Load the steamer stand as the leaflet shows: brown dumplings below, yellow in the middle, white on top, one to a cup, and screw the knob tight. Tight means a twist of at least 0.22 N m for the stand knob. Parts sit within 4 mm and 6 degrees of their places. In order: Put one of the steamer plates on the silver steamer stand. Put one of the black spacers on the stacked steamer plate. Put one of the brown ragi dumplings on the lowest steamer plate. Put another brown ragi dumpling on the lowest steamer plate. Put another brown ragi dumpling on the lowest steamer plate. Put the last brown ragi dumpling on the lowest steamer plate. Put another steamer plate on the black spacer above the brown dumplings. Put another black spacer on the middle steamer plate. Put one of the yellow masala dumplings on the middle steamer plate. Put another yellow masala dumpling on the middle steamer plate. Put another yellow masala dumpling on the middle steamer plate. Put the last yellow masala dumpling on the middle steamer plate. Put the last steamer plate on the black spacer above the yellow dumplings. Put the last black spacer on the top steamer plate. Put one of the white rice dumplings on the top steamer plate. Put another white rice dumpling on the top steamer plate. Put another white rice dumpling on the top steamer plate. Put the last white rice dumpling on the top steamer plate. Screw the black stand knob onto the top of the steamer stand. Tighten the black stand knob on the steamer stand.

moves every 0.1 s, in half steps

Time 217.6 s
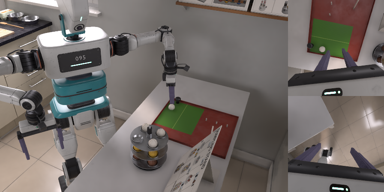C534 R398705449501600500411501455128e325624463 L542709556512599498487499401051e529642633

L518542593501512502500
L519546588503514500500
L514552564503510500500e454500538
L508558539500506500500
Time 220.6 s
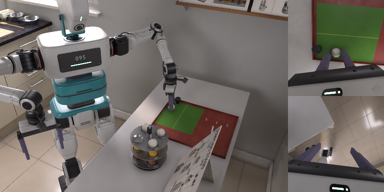C534 R398705449501600500411500455128e325624463 L546739577510599497477500403044e517642644

hold
L500500500500500500497
hold
L500500500500500500497
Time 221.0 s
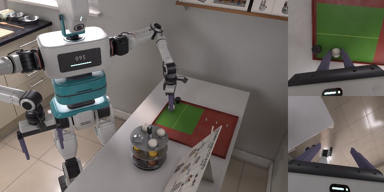C534 R398705449501600500411500455128e325624463 L546739577510599497477500403044e517642644

hold
hold
L500500500500500500509
L500500500500500500497
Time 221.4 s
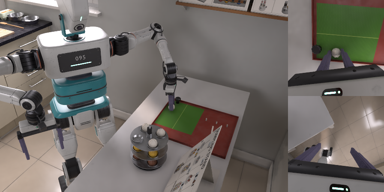C534 R398705449501600500411500455128e325624463 L546739577510599497477500403041e517642644

hold
hold
hold
hold
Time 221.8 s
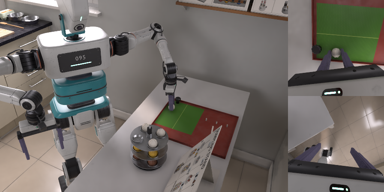C534 R398705449501600500411500455128e325624463 L546739577510599497477500403039e517642644

L500500500500500500497
hold
hold
L500500500500500500496
L500500500500500500509
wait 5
L499488498
L499474498
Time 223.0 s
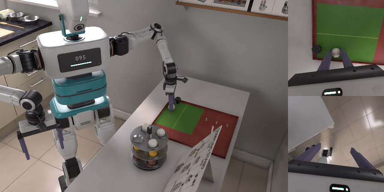C534 R398705449501600500411500455128e325624463 L546738577510599497477499403038e516642645

L500458500
L499446498
L497438500e482504513
L498434497
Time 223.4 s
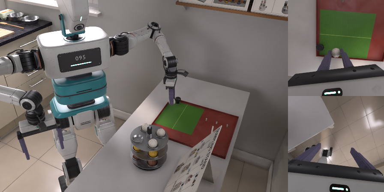C534 R398705448501600500411501455128e325624463 L545726577510599497477499403038e513642647

L494426485501496502500
L487424465501494502500
L474434437500492500500e551506458
L464450415500490500500
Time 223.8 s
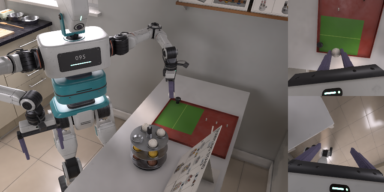C534 R398705449501600500411500455128e325624463 L542711569510599497481499402038e518642644

L459458406500488500500
L457460406500488500500
L458462407500488500500
L459460409500488500500
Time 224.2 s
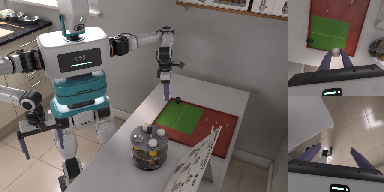C534 R398705449501600500411500455128e325624463 L533702549511599499490500400038e535641623

L459460409500488503500
L460460410498488501500e539472386
L460460410500488500500
L458460412500488500500
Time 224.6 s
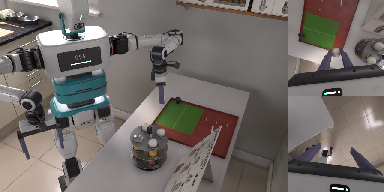C534 R398705449501600500411500455128e325623462 L524692529511599500500500400038e545635597

L456466411498488501500e505472388
L453472408497488500500
L449476409497486500500
L444482409498486501500
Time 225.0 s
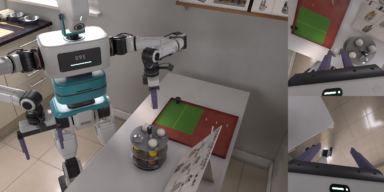C534 R398705449501600500411500455128e325624463 L514686509511599501510500400038e544630571

L443492411498486501500
L441500412498486501500
L438502411497486500500
L441504412497488500500e449488409
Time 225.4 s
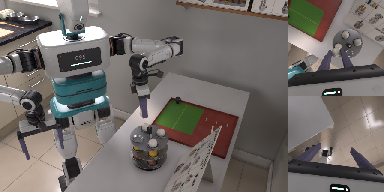C534 R398705449501600500411500455128e325624463 L501685489510599503521500402038e536627548

L461510415499488498500
L483520421497488500500
L497536445498492501500
L505544472498496501500
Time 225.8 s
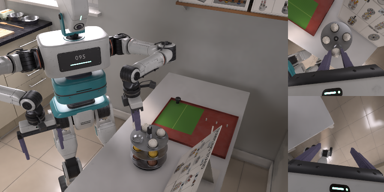C534 R398705448501600500411500455128e325624462 L495689473510599504529501404038e526628534

L506546491
L504542499
L501538502
L500530500
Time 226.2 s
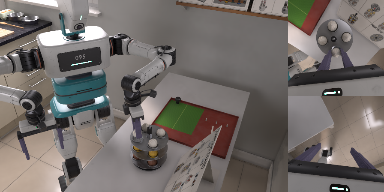C534 R398705449501600500411500455128e325624463 L495699472510599503529500404038e527632534

L500516500
hold
hold
L503504500
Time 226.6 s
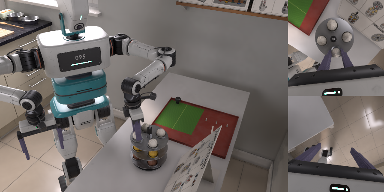C534 R398705449501600500411501455128e325624463 L495701472510599503529500404038e527633534

L506508501
L503510500
L502510499
L500510500
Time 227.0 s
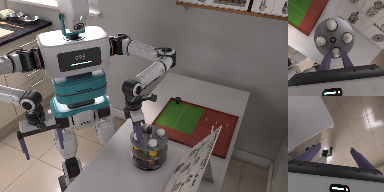C534 R398705449501600500411501455128e325624463 L496703472510599503529500404038e527634534

L501508502
hold
hold
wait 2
L500500500499500498514
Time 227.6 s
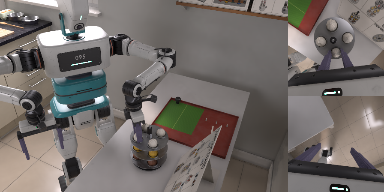C534 R398705449501600500411500455128e325624463 L496704472510599503529500404038e527635534

L500500500499500498513
L500500500500500500500
hold
hold
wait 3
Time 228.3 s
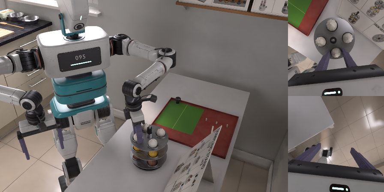C534 R398705449501600500411500455128e325624463 L496704472510599503529500404051e527635534

L499488498
L497476500
L497460500
L495450504
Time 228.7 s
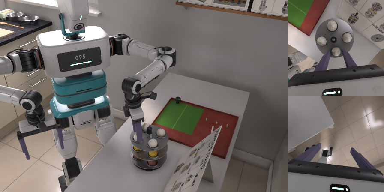C534 R398705449501600500411500455128e325624463 L496699472510599503529500404051e527632534

L492444516
L490446534500500503500
L502456558
L517472579500500503500
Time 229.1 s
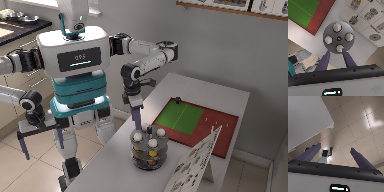C534 R398705448501600500411501455128e325624463 L495687479509600502529499404051e531628539

L536488587501500504500
L553498587501498504500
L558506587501498504500
L556510588
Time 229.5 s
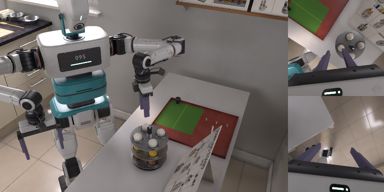C534 R398705449501600500411501455128e325624463 L505686498507600501530499405051e541629559

L555514586501498502500
L554518585501498502500
L549524585502498503500
L546526588
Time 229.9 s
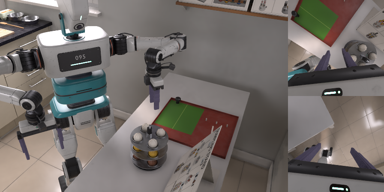C534 R398705449501600500411501455128e325624463 L516690517505600501531499405051e546634583

L546528588501498502500
L548528586
L548528586501498502500
L546530588
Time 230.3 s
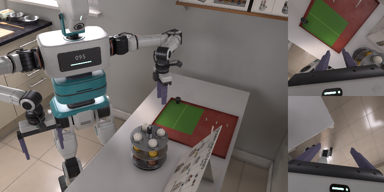C534 R398705449501600500411501455128e325624463 L526696537503600500532499405051e542638608

L544532589500498500500e454518604
L543532587
Re502502499 L546532588501498502500e443516588
L549532588501498502500
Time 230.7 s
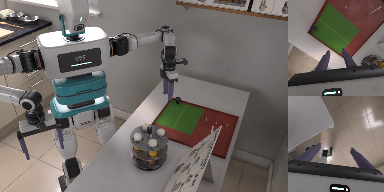C534 R398705449501600500411501455128e325624463 L536703556502600500533500406051e530641630

L549534585
L549534588500498500500
L549532588e440506553
L548532586501498502500
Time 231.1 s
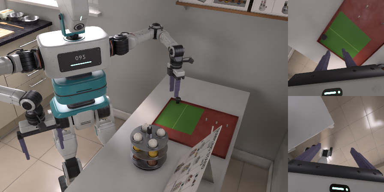C534 R398705449501600500411501455128e325625463 L547711576501600500535499406051e516643645

L544534582
L541538574500498500500e465504523
L527546552
L514552527
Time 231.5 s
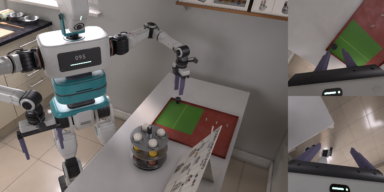C534 R398705449501600500411501455128e325624462 L555720591500600499536499407051e509643650

L505544511
L501530504
L498514501
hold
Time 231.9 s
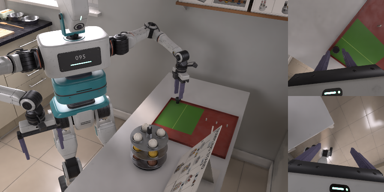C534 R398705449501600500411500455128e325624462 L556727593500600500536500407051e509643650

hold
L502508499
L504518499e505508496
L504524499
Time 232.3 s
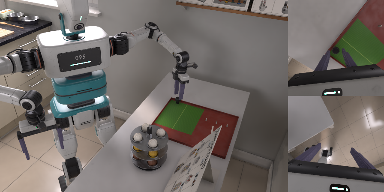C534 R398705449501600500411500455128e325624462 L556729593501600500536500407051e510644649

L502526499
L500524500
L498522501
L500518500
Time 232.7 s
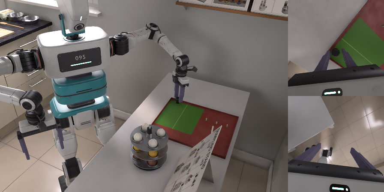C534 R398705449501600500411500455128e325625463 L556734593500600500536500407051e511644648

L499516498
hold
L498502501
hold
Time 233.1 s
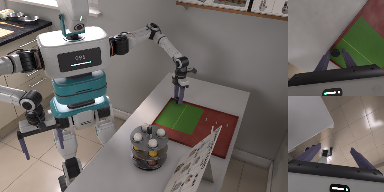C534 R398705449501600500411500455128e325625463 L556736592501600500536500407051e512644648

L500500500
L500500500500500500497
L500500500500500500497
L500500503
hold
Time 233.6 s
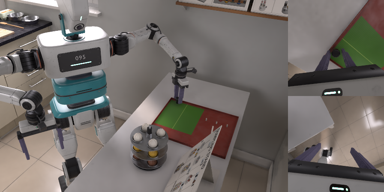C534 R398705449501600500411500455128e325625463 L556736593501600500536499407048e511644648

L498500501500500500497
hold
L500500500500500500497
hold
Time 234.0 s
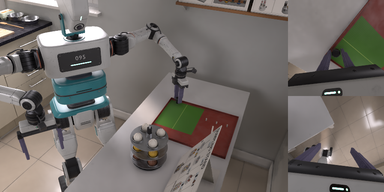C534 R398705449501600500411500455128e325625463 L556736593501600500536499407042e511644648

L500500500500500500497
hold
L500500500500500500497
hold
